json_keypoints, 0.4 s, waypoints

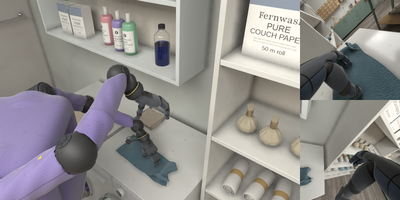R 490 73 510, 0 0 -100, 100 0 0, 83, tips 17 -11 104, 26 92 107, 7 92 107. L 469 304 23, 2 -4 -100, -69 73 -4, 62, tips 17 -1 105, 26 -79 107, 7 -79 107. Camera 478 -628 1062, 1 82 -57, 100 -4 -5
{"right": {"points": [489.5, 73.3, 629.9, 438.2, 73.1, 509.9, 540.8, 73.1, 509.9], "thumb": [16.7, -10.8, 104.2], "index": [26.3, 91.8, 106.6], "middle": [7.2, 91.8, 106.6]}, "left": {"points": [466.8, 308.6, 142.8, 440.9, 333.6, 21.1, 497.4, 273.7, 24.7], "thumb": [17.2, -1.0, 105.4], "index": [26.3, -79.1, 106.6], "middle": [7.2, -79.1, 106.6]}}

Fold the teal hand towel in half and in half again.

{"right": {"points": [489.7, 73.3, 629.9, 438.4, 73.0, 509.9, 541.0, 73.0, 509.9]}, "left": {"points": [466.2, 308.6, 137.3, 442.7, 331.1, 15.8, 494.5, 276.4, 19.0], "thumb": [16.2, -7.4, 106.2], "index": [26.3, -73.8, 106.6], "middle": [7.2, -73.8, 106.6]}}
